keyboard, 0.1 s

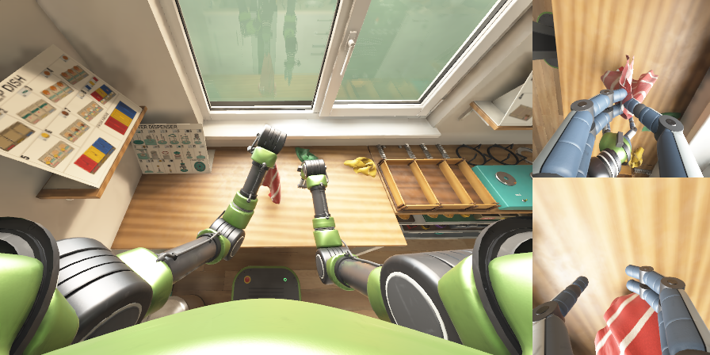R 185 808 469, -7 100 -1, -14 -2 -99, 53, tips 0 -55 145, 12 14 147, -12 14 147. L 14 629 455, 1 100 -1, -9 1 100, 0, tips 0 11 145, 12 -1 145, -12 -1 146. Base. Head 0 58. Camera 1708, 0 85 53, 100 0 0

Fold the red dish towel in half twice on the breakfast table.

L> d2 r13 s5
